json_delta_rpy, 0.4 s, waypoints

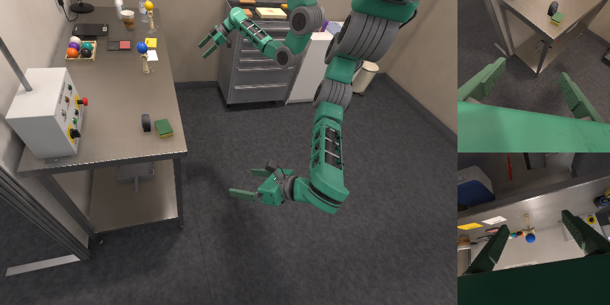R 289 -484 171, 71 2 -71, -1 100 2, 104. L 337 419 234, 52 -60 -60, -81 -57 -13, 104. Base. Camera 559 760 831, -26 -59 -76, -96 26 12

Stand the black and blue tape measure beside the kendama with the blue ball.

{"base": {"forward": 3.0, "left": 2.1, "turn_left": 0.8}}
